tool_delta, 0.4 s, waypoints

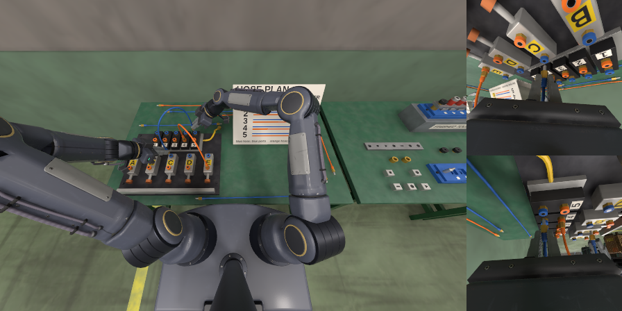R -193 595 514, -70 72 -1, 1 0 -100, 10. L -309 596 366, 45 77 46, -71 0 70, 10. Base. Head 0 60. Camera 714, 0 87 50, 100 0 0

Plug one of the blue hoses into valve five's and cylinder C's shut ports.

R502500499500500500490 L498499500500500500490 B500500500
